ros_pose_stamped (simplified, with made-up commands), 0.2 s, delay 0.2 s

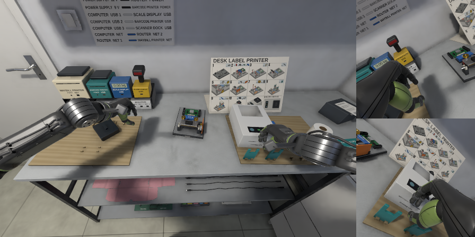R 456 -341 915, 22 -2 -97, 97 -5 22, 17, tips 14 31 124, 24 62 126, 6 63 126, -10 40 66, -22 39 59. L 540 182 973, 23 -26 -94, -96 8 -25, 17, tips 15 -24 124, 15 -69 126, 6 -44 74, -10 -41 66, -21 -39 60. Base. Head 0 43. Camera 104 -1 1383, 73 0 -69, 0 -100 0
right_pose: {position: {x: 0.4555, y: -0.3410, z: 0.9150}, orientation: {x: 0.722, y: 0.683, z: 0.074, w: 0.084}}
right_gripper: {position: 0.0165}
right_thumb: {thumb_x: 0.0145, thumb_y: 0.0314, thumb_z: 0.1242}
right_index: {index_x: 0.0238, index_y: 0.0624, index_z: 0.1257}
right_middle: {middle_x: 0.0060, middle_y: 0.0634, middle_z: 0.1256}
right_ring: {ring_x: -0.0100, ring_y: 0.0401, ring_z: 0.0661}
right_little: {little_x: -0.0217, little_y: 0.0392, little_z: 0.0595}
left_pose: {position: {x: 0.5400, y: 0.1824, z: 0.9727}, orientation: {x: 0.655, y: -0.735, z: 0.176, w: 0.003}}
left_gripper: {position: 0.0168}
left_thumb: {thumb_x: 0.0149, thumb_y: -0.0245, thumb_z: 0.1242}
left_index: {index_x: 0.0153, index_y: -0.0686, index_z: 0.1256}
left_middle: {middle_x: 0.0063, middle_y: -0.0440, middle_z: 0.0742}
left_ring: {ring_x: -0.0097, ring_y: -0.0405, ring_z: 0.0659}
left_little: {little_x: -0.0215, little_y: -0.0387, little_z: 0.0598}
base: {forward: 0.0000, left: 0.0000, turn_left: 0.000}
head: {pan: 0.000, tilt: 0.758}

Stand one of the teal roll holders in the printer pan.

right_pose: {position: {x: 0.4402, y: -0.3056, z: 0.9290}, orientation: {x: 0.715, y: 0.698, z: 0.034, w: 0.038}}
right_gripper: {position: 0.0175}
right_thumb: {thumb_x: 0.0146, thumb_y: 0.0307, thumb_z: 0.1242}
right_index: {index_x: 0.0238, index_y: 0.0629, index_z: 0.1257}
right_middle: {middle_x: 0.0067, middle_y: 0.0632, middle_z: 0.1257}
right_ring: {ring_x: -0.0102, ring_y: 0.0401, ring_z: 0.0656}
right_little: {little_x: -0.0215, little_y: 0.0389, little_z: 0.0593}
left_pose: {position: {x: 0.5401, y: 0.1826, z: 0.9726}, orientation: {x: 0.655, y: -0.735, z: 0.176, w: 0.003}}
left_thumb: {thumb_x: 0.0148, thumb_y: -0.0246, thumb_z: 0.1242}
left_index: {index_x: 0.0151, index_y: -0.0689, index_z: 0.1256}
left_middle: {middle_x: 0.0062, middle_y: -0.0432, middle_z: 0.0737}
left_little: {little_x: -0.0213, little_y: -0.0386, little_z: 0.0598}
base: {forward: -0.0001, left: 0.0000, turn_left: 0.000}
